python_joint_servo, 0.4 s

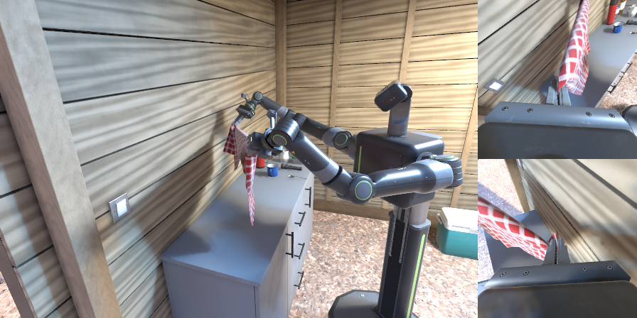R joints 35 96 57 108 -79 -46, 511 -691 497, 78 14 -61, 30 -94 16, 3. L joints 89 7 50 66 -93 -62, 687 -67 527, 16 -84 -52, -93 6 -37, 2. Torso joints 771. Camera 1047 769 830, -33 -88 -34, -93 37 -6
right.servo_j([0.606, 1.670, 0.996, 1.882, -1.379, -0.794])
right.gripper.move(0.003)
left.servo_j([1.558, 0.129, 0.879, 1.161, -1.617, -1.081])
left.gripper.move(0.002)
torso.move(0.771)

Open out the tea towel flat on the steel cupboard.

right.servo_j([0.237, 1.751, 1.003, 2.158, -1.188, -0.951])
right.gripper.move(0.006)
left.servo_j([1.513, 0.041, 0.924, 0.991, -1.470, -1.131])
left.gripper.move(0.000)
